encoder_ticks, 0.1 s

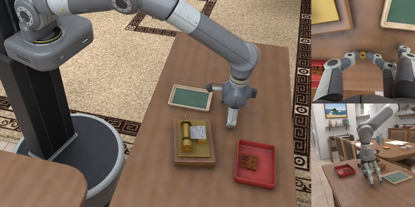R joints -5 63 17 60 -37 69 -107, 769 166 24, 0 1 -100, -34 94 1, 17, tips 0 -23 176, 30 99 175, 0 18 177, -30 98 175. Torso joints 730. Camera 977 -684 898, -38 61 -69, 85 53 0
1995,2770,2246,2726,1630,2831,830,17,0,-23,176,30,99,175,0,18,177,-30,98,175,730

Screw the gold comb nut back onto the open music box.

1996,2771,2247,2723,1631,2834,827,3,0,-11,172,30,97,176,0,1,171,-30,95,176,730
